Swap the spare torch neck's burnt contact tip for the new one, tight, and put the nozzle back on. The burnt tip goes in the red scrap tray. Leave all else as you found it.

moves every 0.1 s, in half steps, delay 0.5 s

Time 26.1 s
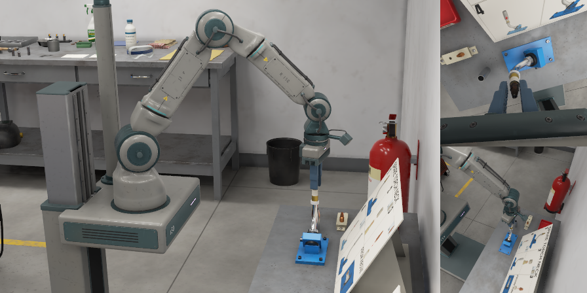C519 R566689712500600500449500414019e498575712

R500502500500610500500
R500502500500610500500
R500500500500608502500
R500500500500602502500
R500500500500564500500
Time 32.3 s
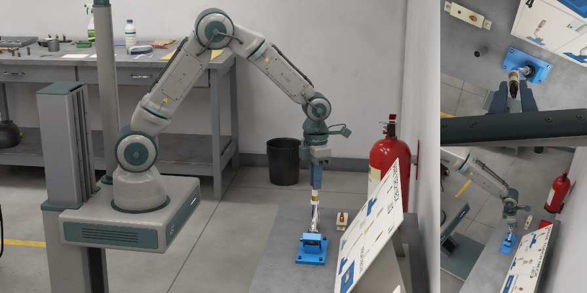C519 R566689711500600500517500401019e498574707

R500500500500610500500e498506539
R500500500500608500500
R500502500500608500500
R500502500500608500500
R500500500500610500500
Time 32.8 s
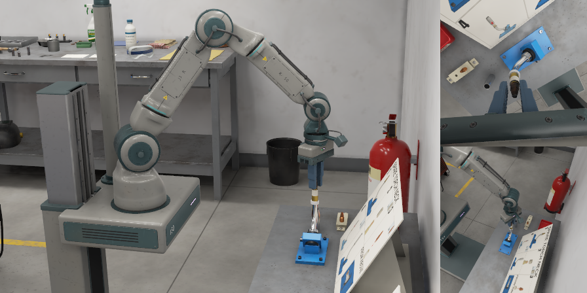C519 R566689711500600500426500433019e498575715

R500500500500610500500
R500500500500602500500
R500500500500564500500
R498500500500524500500
hold
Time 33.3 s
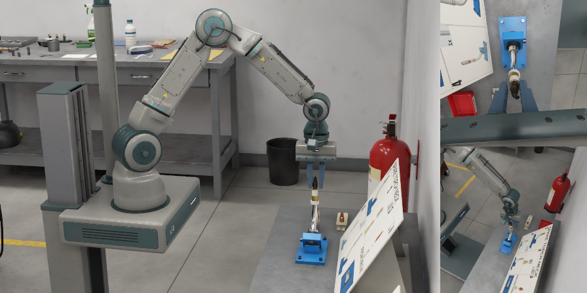C519 R566689711500600500404500527019e497577724

R500500500500498500481
hold
hold
hold
hold
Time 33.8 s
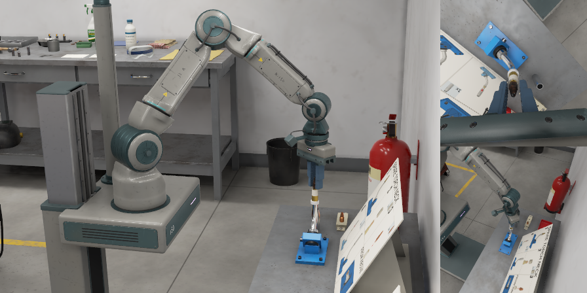C519 R566689712500600500444500583019e497579731

hold
R500500500500456500500
R500500500500412500500
R500500500500392500500
R500500498500390500500
R500498498500390500500
